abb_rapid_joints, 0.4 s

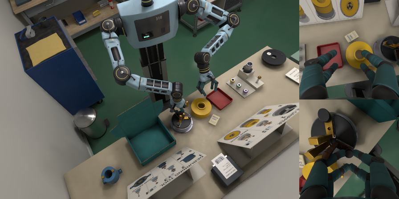R joints 66 8 -97 72 -110 73 22, 453 15 100, 0 1 -100, -70 -72 0, 13, tips 19 -15 130, 19 15 130, -19 5 126, -19 -5 126. L joints 26 60 -57 128 -156 76 -19, 435 224 171, 49 5 -87, 12 -99 1, 56, tips 19 36 131, 19 -36 131, -19 -36 131, -19 36 131. Torso joints 905. Base. Camera 997 -176 1138, -55 3 -84, 27 95 -15
T_ROB_R: MoveAbsJ [65.6,8.2,-96.5,72.0,-110.4,73.2,22.2], vmax, fine, tool0;
T_ROB_R: g_MoveTo 13.1;
T_ROB_R: Set_thumb [19.0,-14.6,129.5];
T_ROB_R: Set_index [18.6,14.7,130.2];
T_ROB_R: Set_middle [-18.6,5.1,126.4];
T_ROB_R: Set_ring [-18.6,-5.0,126.4];
T_ROB_L: MoveAbsJ [26.1,60.1,-57.5,128.0,-155.7,75.8,-18.6], vmax, fine, tool0;
T_ROB_L: g_MoveTo 55.8;
T_ROB_L: Set_thumb [19.1,35.8,130.8];
T_ROB_L: Set_index [18.6,-36.3,131.4];
T_ROB_L: Set_middle [-18.6,-36.0,130.7];
T_ROB_L: Set_ring [-18.6,36.2,130.6];
Set_torso [904.7];
Set_base [0.0,0.0,0.0];

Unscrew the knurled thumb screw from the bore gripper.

T_ROB_R: MoveAbsJ [69.4,11.6,-101.9,76.6,-106.8,70.1,-34.8], vmax, fine, tool0;
T_ROB_R: g_MoveTo 0.0;
T_ROB_R: Set_thumb [18.1,5.2,120.5];
T_ROB_R: Set_index [18.6,-16.3,112.2];
T_ROB_R: Set_middle [-18.6,-13.7,114.5];
T_ROB_R: Set_ring [-18.6,14.8,114.6];
T_ROB_L: MoveAbsJ [26.1,60.0,-57.5,128.0,-155.8,75.9,-18.6], vmax, fine, tool0;
T_ROB_L: Set_thumb [19.0,35.7,130.8];
T_ROB_L: Set_index [18.6,-36.2,131.4];
T_ROB_L: Set_middle [-18.6,-35.6,130.7];
T_ROB_L: Set_ring [-18.6,35.8,130.6];
Set_base [0.0,-0.1,0.0];
